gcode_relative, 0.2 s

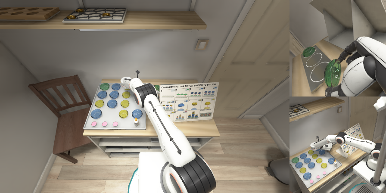R 740 43 55, 54 -64 -54, -77 -64 0, 59, tips 21 12 177, 21 120 178, 9 64 89, -14 61 80, -31 59 72. Base. Head 0 50. Camera 20 158 828, 64 0 -77, 0 -100 0

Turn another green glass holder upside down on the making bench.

G91 G1 X-3.4 Y3.8 Z-1.1 A0.0 B0.0 C0.0 S43.8
